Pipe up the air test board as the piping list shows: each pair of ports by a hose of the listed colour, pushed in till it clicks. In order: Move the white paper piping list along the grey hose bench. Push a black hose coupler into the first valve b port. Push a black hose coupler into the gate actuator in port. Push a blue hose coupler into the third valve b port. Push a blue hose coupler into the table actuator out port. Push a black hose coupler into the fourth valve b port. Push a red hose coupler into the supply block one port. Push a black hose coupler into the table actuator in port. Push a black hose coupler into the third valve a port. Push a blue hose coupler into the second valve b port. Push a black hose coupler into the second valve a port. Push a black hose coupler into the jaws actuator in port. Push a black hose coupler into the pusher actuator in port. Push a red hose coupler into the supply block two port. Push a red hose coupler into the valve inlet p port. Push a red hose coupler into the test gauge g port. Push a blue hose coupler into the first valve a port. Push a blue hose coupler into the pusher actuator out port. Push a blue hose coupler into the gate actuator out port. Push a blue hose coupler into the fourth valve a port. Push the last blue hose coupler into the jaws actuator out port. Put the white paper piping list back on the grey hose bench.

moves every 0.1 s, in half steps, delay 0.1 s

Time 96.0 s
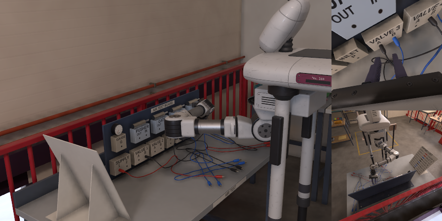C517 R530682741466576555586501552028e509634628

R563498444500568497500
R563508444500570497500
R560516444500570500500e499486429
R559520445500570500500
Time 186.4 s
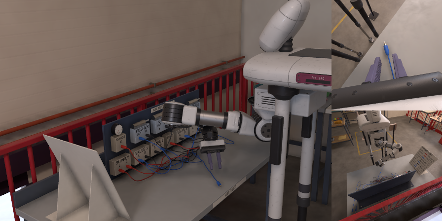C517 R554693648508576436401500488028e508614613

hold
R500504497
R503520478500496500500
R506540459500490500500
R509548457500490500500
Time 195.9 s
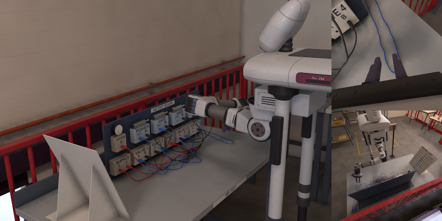C517 R585691767473579555590500543028e534624674

R524514517
R508504504
hold
hold
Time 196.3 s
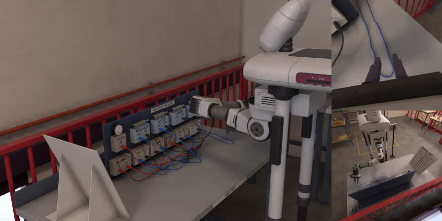C517 R589694770474579556591500542028e539627679

R491522517500492500489
R484544531500484500500
R484552531500484500500
R486544524500488500500
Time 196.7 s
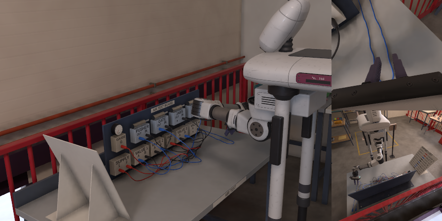C517 R587700774470579554587500549028e542630681

R490534516
R493524511500498500483
R498512504
hold
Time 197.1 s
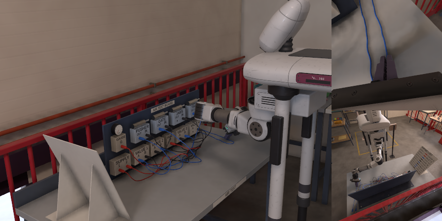C517 R585706777467579552585500553002e545635683

hold
hold
hold
hold
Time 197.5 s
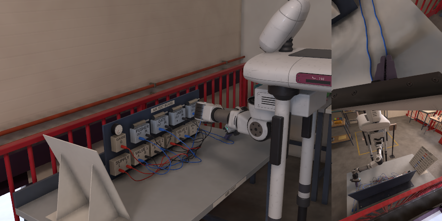C517 R585706777467579552585500553002e545635683

hold
hold
hold
hold
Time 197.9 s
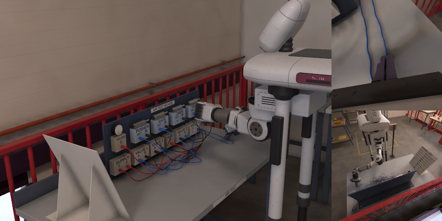C517 R585706777467579552585500553002e545635683

hold
R506480495
R516456488
R540442470
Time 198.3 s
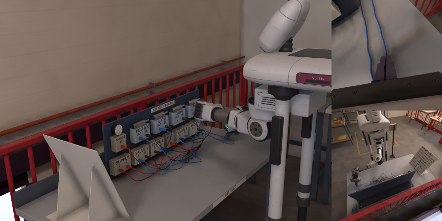C517 R586703777467579552585500553002e545634683

R567446452
R585460440e521472514
R591474435
R596486431
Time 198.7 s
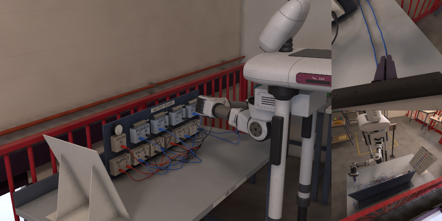C517 R601693766468579553585500553002e546628684

R599496431
R597514435
R589528439
R577544446
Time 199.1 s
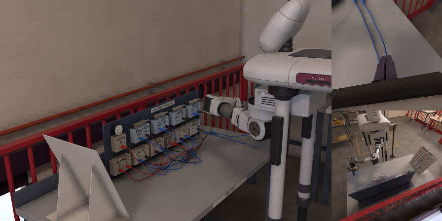C517 R622694751467579552585500553002e556629690

R562554458
R537550476
R515538490
R503520498
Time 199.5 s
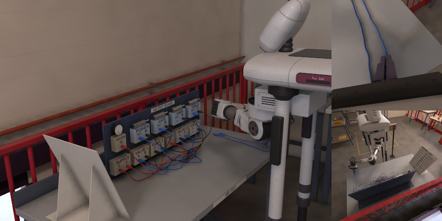C517 R633704744467579552585500553002e566636694

R500506500500500500526
hold
hold
hold
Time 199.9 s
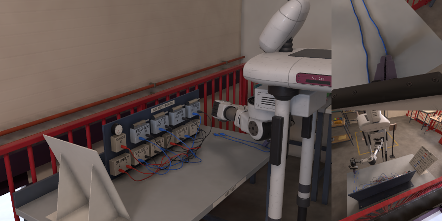C517 R633706744467579552585500553009e567637694

hold
hold
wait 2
R495476504
R486454511500498500500
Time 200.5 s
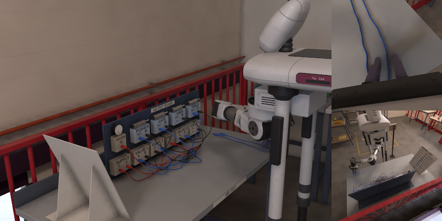C517 R633706744467579552585500553028e567637694

R461446528500494500500
R435452544500490500500
R415466557501486502500e456472484
R409480562503484500500e463478483
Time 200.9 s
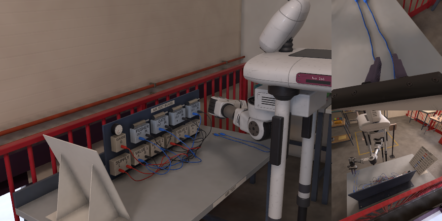C517 R625695749465579551583500556028e561631692

R406492565503484500500
R406500565501486502500
R407506566501486502500
R408508568501486502500
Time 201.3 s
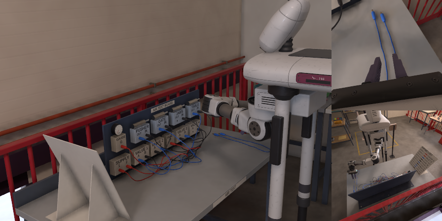C517 R605693763459578547576500565028e554629689

R413506567501486502500
R419504562503488500500
R433502548503492500500
R449498536
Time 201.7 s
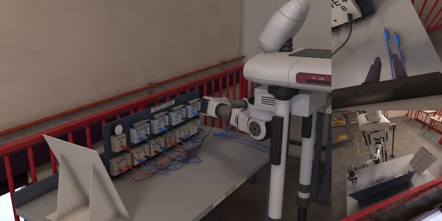C517 R586694778454577543568500573028e552630688

R474498518501500502500
R492500506
hold
hold
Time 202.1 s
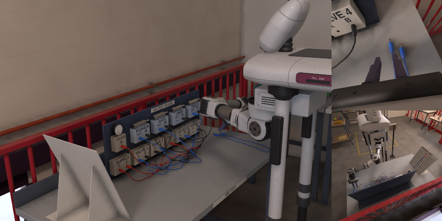C517 R579694782452577543567500574028e552631688

hold
hold
R486516521500504500493
R472534542500510500500
R469546545500510500500
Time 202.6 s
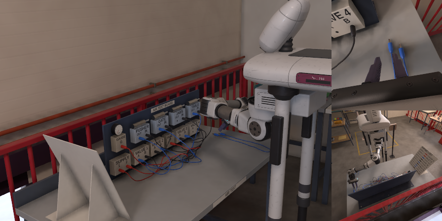C517 R578696784453577544568500573028e552632688

R473546534500508500500
R483538521
R489528512
R494516505
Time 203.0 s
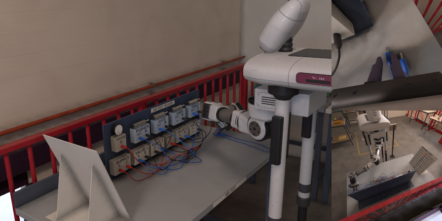C517 R572705792455577546572501569021e555637689

R498506501500500500479
hold
R497502500500500500500
hold
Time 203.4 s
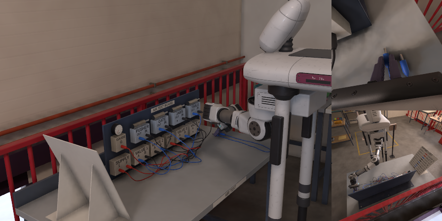C517 R572706793455577546572500569012e555638689

hold
hold
R498478497
R495452491500498500500
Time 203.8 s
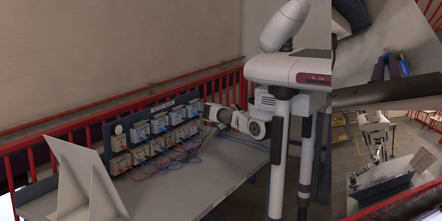C517 R572706792456577546572500569012e555638689

R490430475500496500500
R482422455500492500500
R466428435500490500500
R453442425500488500500
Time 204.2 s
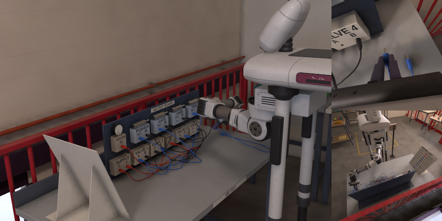C517 R568691785454576545570500572012e548631686

R439474421497488500500e434470446
R433506426497488500500e440486448
R433534448500490500500e455506457
R439552475500494500500
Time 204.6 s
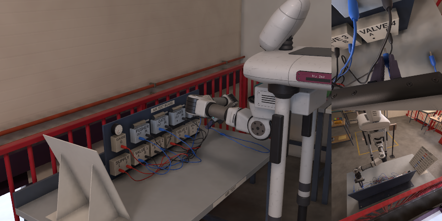C517 R555687769450577541563500577012e534624674

R452540500
R467518513
R485508510
hold
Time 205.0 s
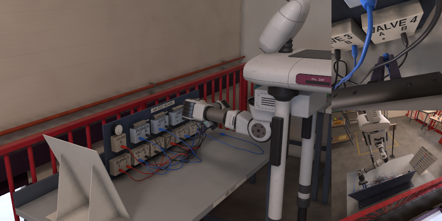C517 R546695769450577540562500579012e530628671

R498500501
hold
hold
hold
R492498509
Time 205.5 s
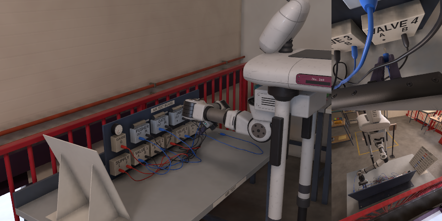C517 R546695769450577540562500578012e530628671

R482498517500498500500
R479498519
R480498516
R481498515
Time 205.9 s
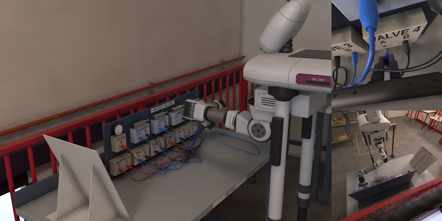C517 R542694773449577539561500579012e531629672

R480498516
R474498518
R472500520
R477500516
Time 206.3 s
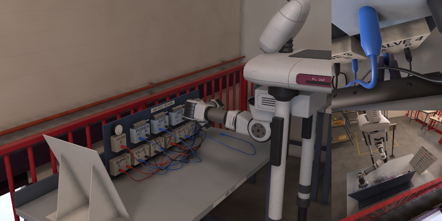C517 R539694776450577539561500579012e532629672

hold
hold
R491500507
R497500502502500503516
R498500501
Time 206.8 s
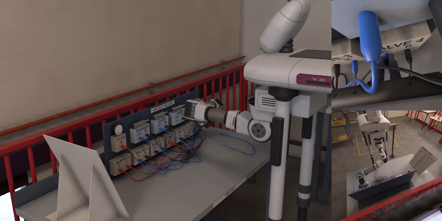C517 R539694776450578538561500579012e532629673

hold
hold
hold
R499500498
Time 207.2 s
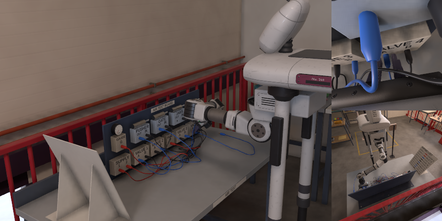C517 R539694776449577539561500579028e532629673

hold
hold
hold
R512476493
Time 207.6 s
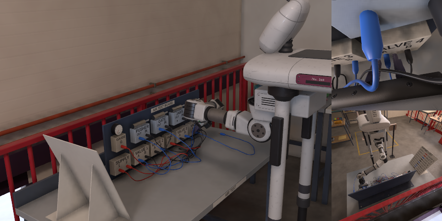C517 R539694776449577539561500579028e532629672

R526448484
R541426475
R555414469500502500500
R570412469
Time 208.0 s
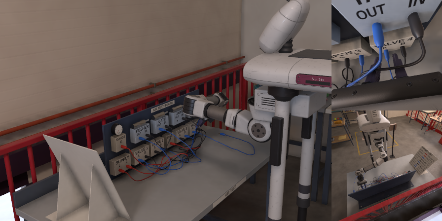C517 R545682772449577540562500579028e531624671

R584418474
R600440481
R611466491500502500500
R612498508
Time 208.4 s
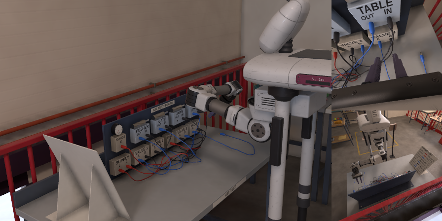C517 R565667767450576540563500578028e535614673

R606524528
R584554551
R560578565500502500500
R535590569
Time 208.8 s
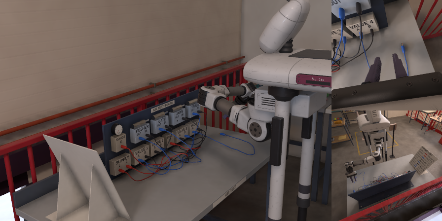C517 R585674774450577540563500578028e549618685

R517590566
R505576555
R501554540
R499528521502502499500
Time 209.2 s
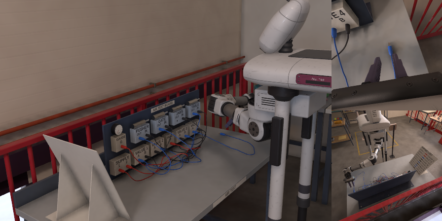C517 R589692787450577540563501577028e562629693

R498508507
hold
hold
R486522514500502500500
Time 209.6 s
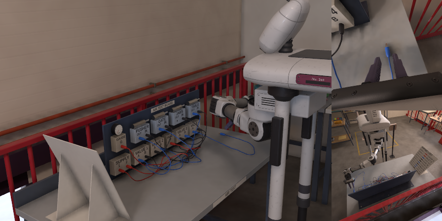C517 R588694789451577541564500577028e564632694

R473542527
R472550525500502500500
R478542517
R485532510
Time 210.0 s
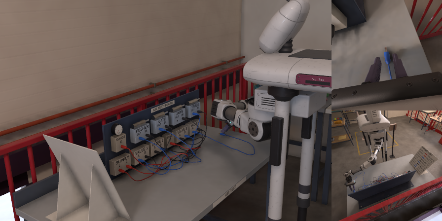C517 R583703793451577541565500576028e566636694

R491522507500502500472
R495514504
R498504501500500500500
R500502500
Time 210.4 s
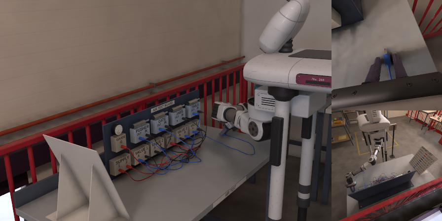C517 R582706795451577542565500576028e567639694

hold
hold
hold
hold
R497478493
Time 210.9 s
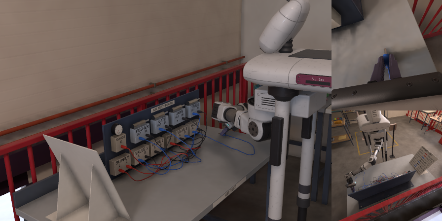C517 R582706795451577542565500576012e567639694

R495452481
R492430458e451446483
R488426433500498500500
R480428421
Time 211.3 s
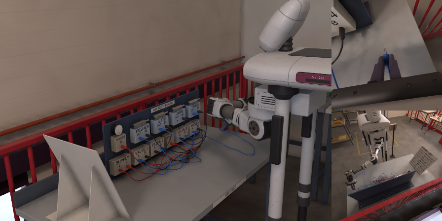C517 R580695788451576542565500576012e560633692

R473434414497498500500
R466436412
R462440410499496498500
R454444411
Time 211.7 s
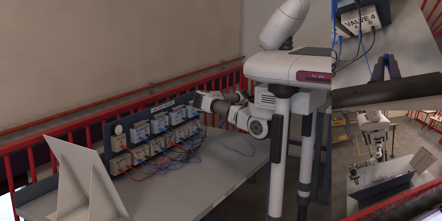C517 R574681769451577542565500576012e544621682

R445448416
R438454419498498501500
R429460421498496501500
R420470428
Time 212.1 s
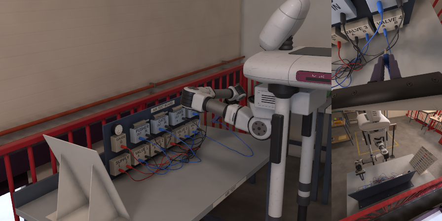C517 R562670751450577541563500577012e529613667

R407480438
R399486450500498500500
R394492464e465490415
R398498484500498500500
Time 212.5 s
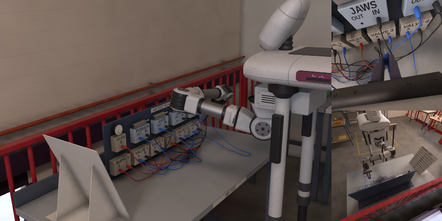C517 R542666739450577540562500578012e517610647

R408502500
R430502512
R457502517
R480502513
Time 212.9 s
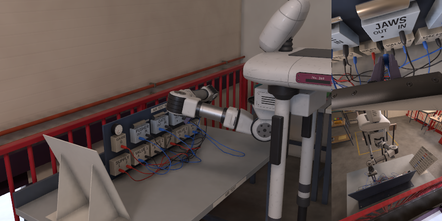C517 R525666739450577540562500579012e513610636

hold
R500500500
hold
R498500501
R489502509
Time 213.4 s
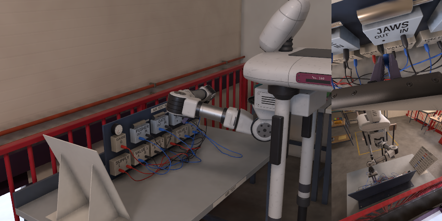C517 R523666740450577540562500579012e513610636

R480502513
R478502515
R481500515
R481500515
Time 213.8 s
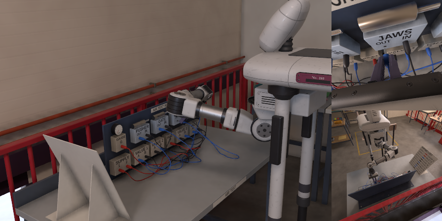C517 R519667743450577540562500579012e513611637

R478500517
R472498520
R472498520
R477498516
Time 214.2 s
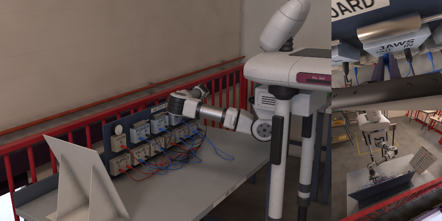C517 R516667746451578539562500578012e513612639

hold
hold
R489498506
R497498500504500505516
